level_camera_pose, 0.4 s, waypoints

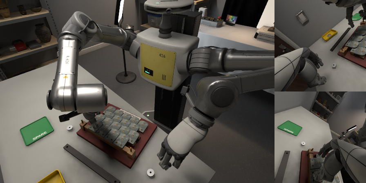R -193 482 401, -1 100 -1, -42 1 91, 57, tips 13 15 134, 25 88 136, 7 88 135, -11 43 71. L 92 461 241, 1 100 1, 79 -1 61, 35, tips 14 -25 134, 25 -76 135, 7 -77 135, -11 -43 71. Base. Camera 589, -2 64 77, 100 4 0
R452621350499600499458501591057t500500500i500500500m500500500r500500500 L523615310501600501579499561035t500500500i500500500m500500500r500500500 B500500500

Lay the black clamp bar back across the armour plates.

R447620349499600500423499564050t500505500i500497500m500497500 L523615310501600501579499561036t500500499m500500499
